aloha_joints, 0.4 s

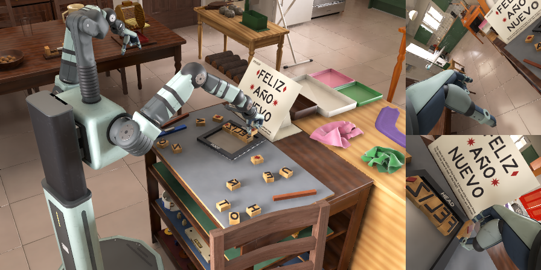R joints 129 5 -11 82 -11 -10 -4, 642 -279 87, -1 0 -100, 100 0 -1, 24, tips 12 14 104, 13 64 105, 5 38 53, -9 36 47. L joints 170 -12 -43 107 -44 -31 0, 467 313 331, 0 0 -100, -100 0 0, 60, tips 13 11 103, 13 -88 104, 5 -37 62, -8 -34 55. Torso joints 653. Base. Camera -630 -1229 1108, 59 58 -55, 70 -71 0
[2.971, -0.208, -0.743, 1.870, -0.767, -0.535, 0.002, 0.75, 0.013, 0.011, 0.103, 0.013, -0.088, 0.104, 0.005, -0.037, 0.062, -0.008, -0.034, 0.055, 2.249, 0.092, -0.190, 1.439, -0.186, -0.168, -0.066, 0.29, 0.012, 0.014, 0.104, 0.013, 0.064, 0.105, 0.005, 0.038, 0.053, -0.009, 0.036, 0.047, 0.653, 0.000, 0.000, 0.000]

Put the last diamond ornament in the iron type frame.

[2.972, -0.207, -0.743, 1.870, -0.768, -0.535, 0.002, 0.75, 0.013, 0.010, 0.103, 0.013, -0.089, 0.104, 0.005, -0.036, 0.062, -0.009, -0.034, 0.055, 2.206, 0.089, -0.177, 1.418, -0.175, -0.138, -0.051, 0.10, 0.013, 0.027, 0.102, 0.014, 0.051, 0.103, 0.005, 0.038, 0.053, -0.009, 0.036, 0.047, 0.653, 0.000, 0.000, 0.000]
